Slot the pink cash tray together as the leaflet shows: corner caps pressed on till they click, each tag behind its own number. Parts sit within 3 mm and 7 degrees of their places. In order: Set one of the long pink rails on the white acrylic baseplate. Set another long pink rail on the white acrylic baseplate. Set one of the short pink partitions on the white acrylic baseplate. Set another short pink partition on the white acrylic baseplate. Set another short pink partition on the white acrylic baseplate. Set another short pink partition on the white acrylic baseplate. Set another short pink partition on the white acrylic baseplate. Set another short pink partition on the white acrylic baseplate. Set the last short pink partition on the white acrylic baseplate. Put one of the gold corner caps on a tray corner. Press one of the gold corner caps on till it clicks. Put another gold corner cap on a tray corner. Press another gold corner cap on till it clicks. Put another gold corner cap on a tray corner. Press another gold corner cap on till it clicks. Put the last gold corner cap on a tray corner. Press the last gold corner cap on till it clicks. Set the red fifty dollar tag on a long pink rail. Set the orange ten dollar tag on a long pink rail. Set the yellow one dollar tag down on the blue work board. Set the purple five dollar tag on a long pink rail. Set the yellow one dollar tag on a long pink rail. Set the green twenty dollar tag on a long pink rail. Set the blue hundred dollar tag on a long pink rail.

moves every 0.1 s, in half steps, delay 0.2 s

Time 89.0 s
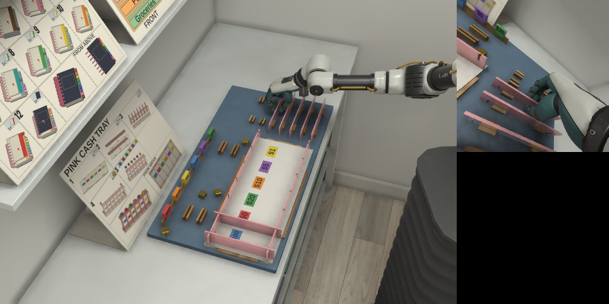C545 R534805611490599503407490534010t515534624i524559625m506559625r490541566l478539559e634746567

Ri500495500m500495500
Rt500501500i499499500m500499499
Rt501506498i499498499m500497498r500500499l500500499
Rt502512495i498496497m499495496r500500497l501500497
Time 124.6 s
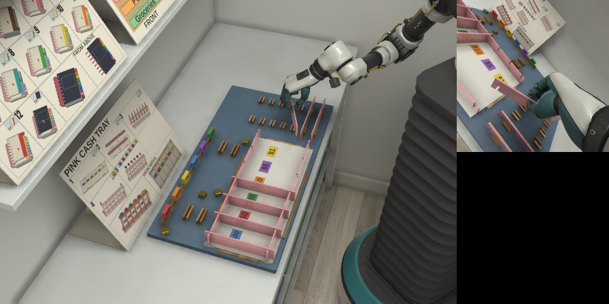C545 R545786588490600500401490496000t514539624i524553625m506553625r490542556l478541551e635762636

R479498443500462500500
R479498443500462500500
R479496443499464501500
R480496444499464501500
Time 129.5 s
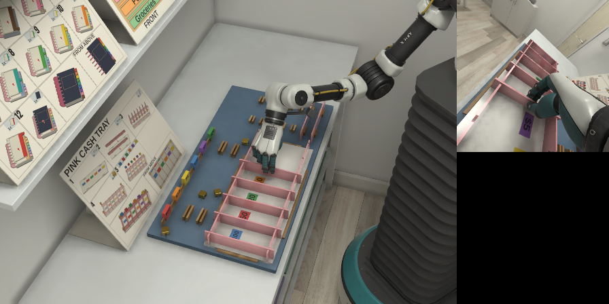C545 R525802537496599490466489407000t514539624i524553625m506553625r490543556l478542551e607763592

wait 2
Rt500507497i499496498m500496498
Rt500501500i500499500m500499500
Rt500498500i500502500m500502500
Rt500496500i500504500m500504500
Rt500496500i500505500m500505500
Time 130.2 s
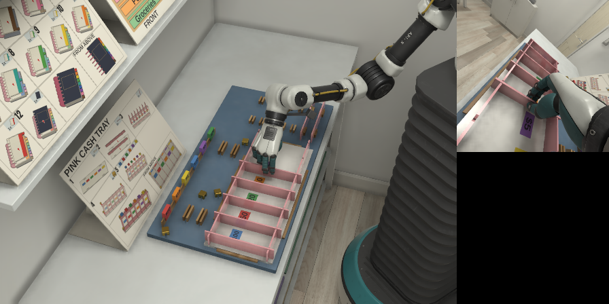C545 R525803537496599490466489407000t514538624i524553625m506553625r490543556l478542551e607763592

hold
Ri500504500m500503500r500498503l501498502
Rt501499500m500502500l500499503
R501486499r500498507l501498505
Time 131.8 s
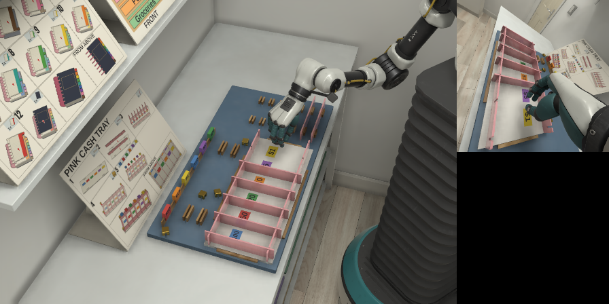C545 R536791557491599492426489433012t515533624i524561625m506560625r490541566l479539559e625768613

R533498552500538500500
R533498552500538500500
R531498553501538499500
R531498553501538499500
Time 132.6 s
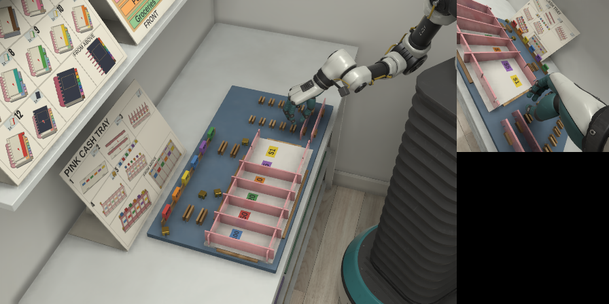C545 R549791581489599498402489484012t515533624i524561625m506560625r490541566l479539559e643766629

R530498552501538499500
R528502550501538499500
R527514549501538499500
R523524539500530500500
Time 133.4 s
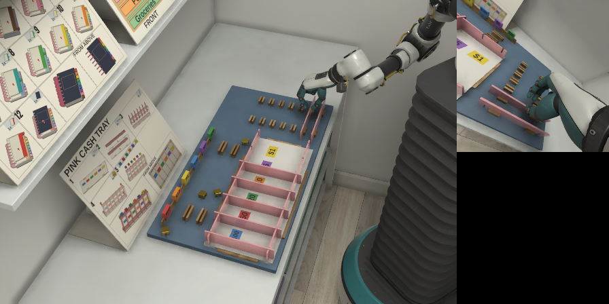C545 R560796602490599503406490533012t515533624i524561625m506560625r490541566l479539559e654761639

hold
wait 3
R500498497
hold
hold
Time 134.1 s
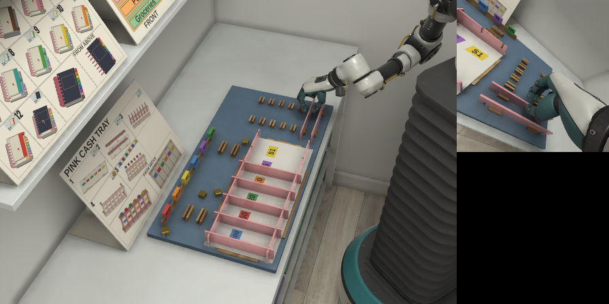C545 R560799602491599503406490534012t515533624i524561625m506560625r490541566l479539559e655762637

R500510497
R497522497
R497526497
R499524496
R499514496
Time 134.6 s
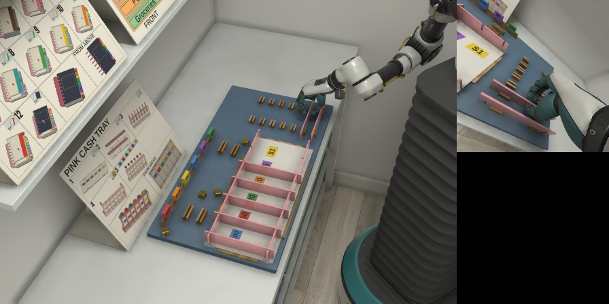C545 R560802602491600503406490534012t515533624i524561625m506560625r490541566l479539559e655763636

hold
hold
Rt500503500i500495500m500495500
hold
R500498497t500503500i500495500m500495500
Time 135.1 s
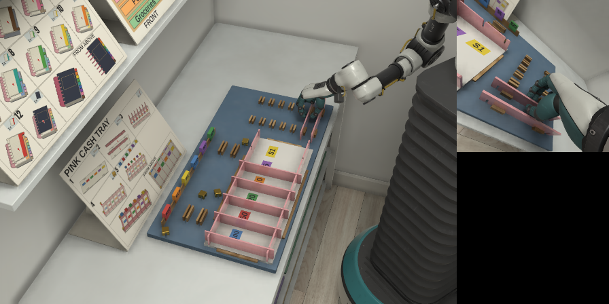C545 R560805602491599503406490534012t515533624i524561625m506560625r490541566l479539559e656764634

Rt500503500i499495500m500495500
Rt500503500i500495500m500495500
Rt500503501i500495500m500499500
Rt501504499i499498499m500498498
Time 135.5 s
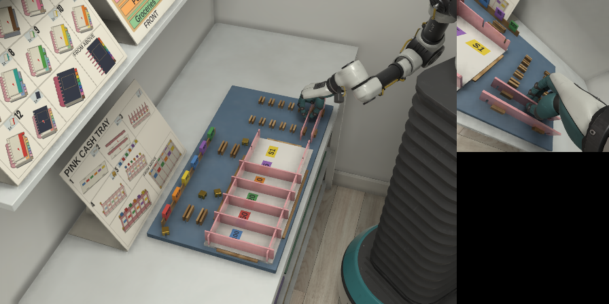C545 R560805602491599503406490534002t515537624i524554626m506554626r490541566l479539559e656764634

Rt501510496i498495497m499495497r500500497l500501498
Rt502515494i497493496m499492496l501500497
Rt502514495r500500497l501500497
Ri498492497m500492496r500500497l501501497
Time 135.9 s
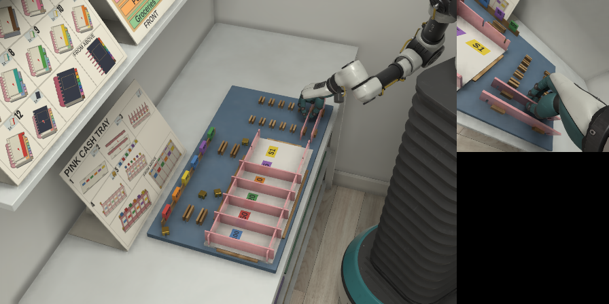C545 R560805602491600503406490534000t515538624i524553625m506553625r490541564l479539558e656764634

Rt502514495l500500497
Rr499500497l500500498
R500494497r499500497l500500498
R500476497
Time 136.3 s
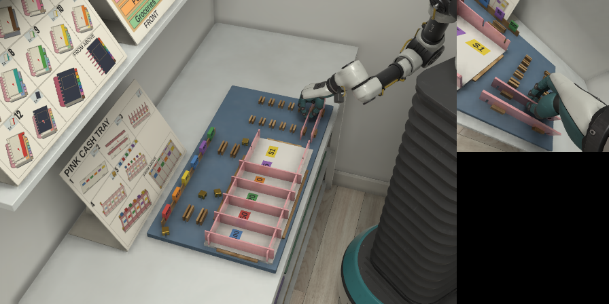C545 R560805602491599503406490534000t515538624i523553625m507553625r491541561l479539554e656764634

R499454496r500501497l500501498
R496430490500494500500
R489416483501486501500
R484432471501476501500r500501499l500501499
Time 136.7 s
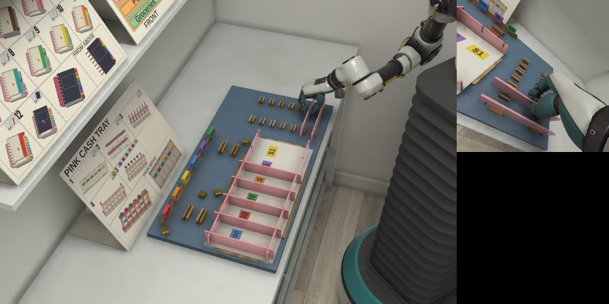C545 R560799602490599503406490533000t515538624i523553625m507552625r490541557l479540552e655763636

R478456463500468500500
R476476460500464500500
R476490460500464500500
R477496458500464500500
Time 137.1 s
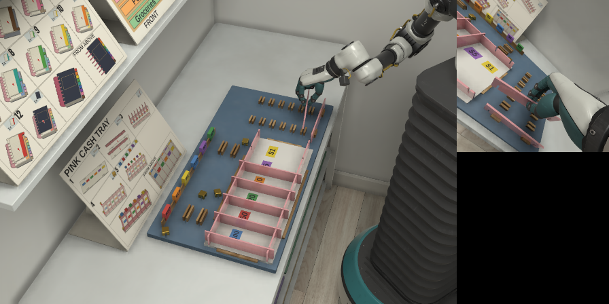C545 R556786596489599502402489514000t515538624i523553625m507552625r490542556l478541551e647759642

R477498458500464500500
R477498458500464500500
R477498458500464500500
R476498460499464501500
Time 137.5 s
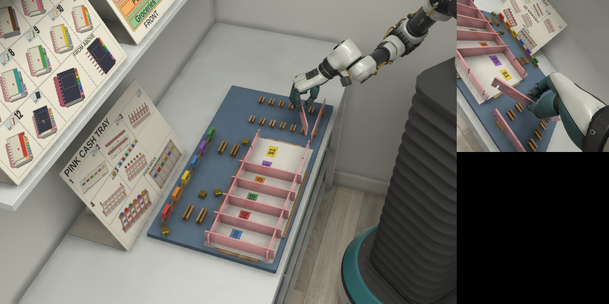C545 R552786589489599500401489491000t515538624i523553625m507552625r490542556l478541551e641758642

R476498460499464501500
R477496458500464500500
R477496458500464500500
R477498458500464500500
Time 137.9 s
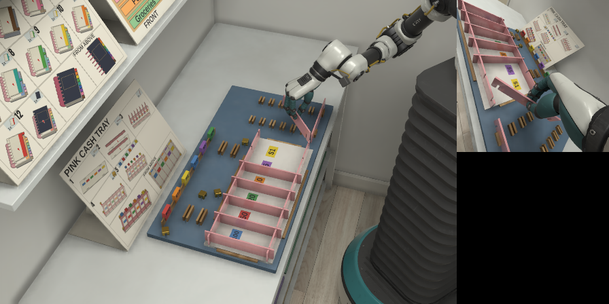C545 R546786579490599496408489462000t515538624i523553625m507552625r490542556l478541551e634758641

R477498461500464500500
R476498460500464500500
R476496460500464500500
R477496461499464499500
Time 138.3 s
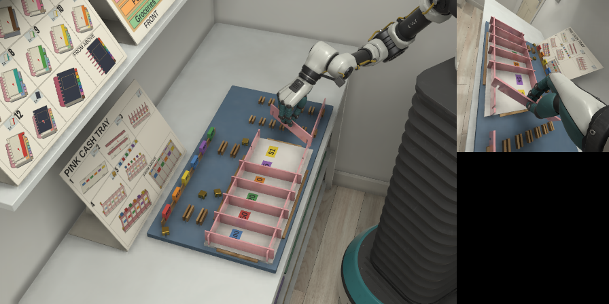C545 R542786572491599494420490441000t515538624i523553625m507552625r490542556l478541551e627759636

R477496461500464500500
R477498461499464501500
R478500460499464501500
R480506461500466500500
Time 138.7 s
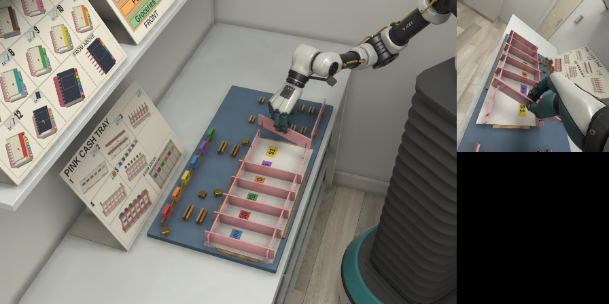C545 R536786563493599492441490420000t515538624i523553625m507552625r490542556l478541551e618760628

R480512464500470500500t501515494i499493497m498493497r500501500l500501500
R487520474500478500500
R493524484500486500500
R499514493
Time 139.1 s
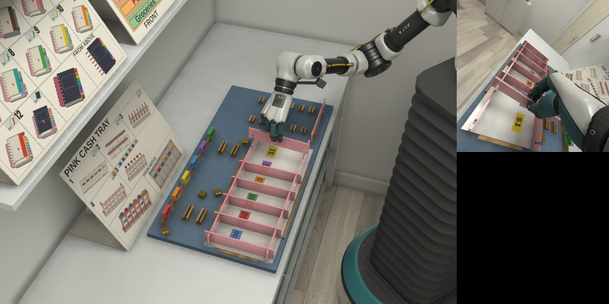C545 R531789555496599490462489408000t515539624i524553625m506553625r490543556l478542551e610761618

R500502497499498501500
hold
hold
hold
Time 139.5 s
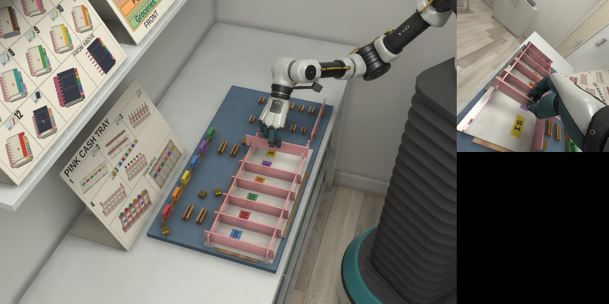C545 R530792554496599490466489406000t515539624i524553625m505553625r490543556l478542551e609761614

hold
R503496500
R504496502
hold
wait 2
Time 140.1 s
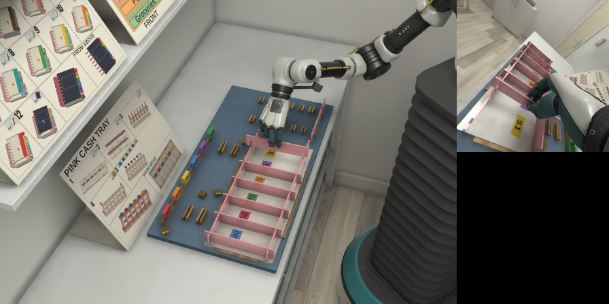C545 R530792554496599490466489407000t515539624i524553625m505553625r490543556l478542551e609761615

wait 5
R503496497503500500500
hold
R504496496504500502500
R504498496
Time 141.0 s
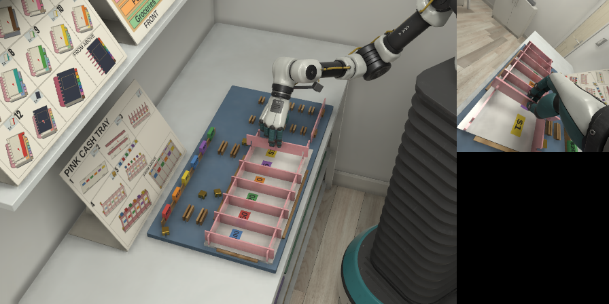C545 R530792554496599490466489406000t515539624i524553625m505553625r490543556l478542551e609761614

R503500497503500503500
R501504499
R503506497
R501506499
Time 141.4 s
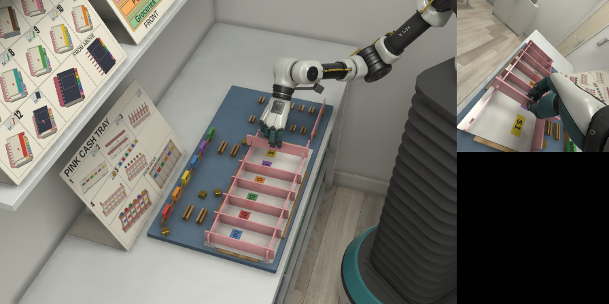C545 R530792554494600493466491406000t515539624i524553625m505553625r490543556l478542551e610762613

R503508500
R503508500
R503508497
R503506497
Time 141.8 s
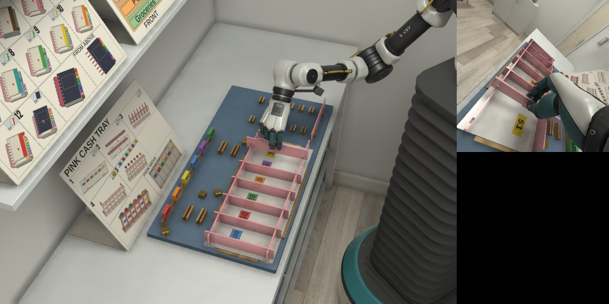C545 R531795554494600493466491406000t515539624i524553625m505553625r490543556l478542551e610762612

R501506499
R501508499
R501508499
R503508500
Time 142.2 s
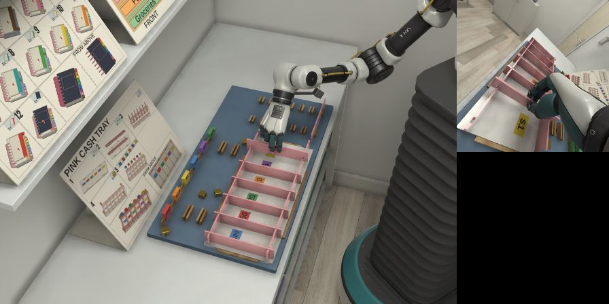C545 R531797554494600493466491406000t515539624i524553625m505553625r490543556l478542551e611763612

R503506500
R501506499
R501508499
R501508499
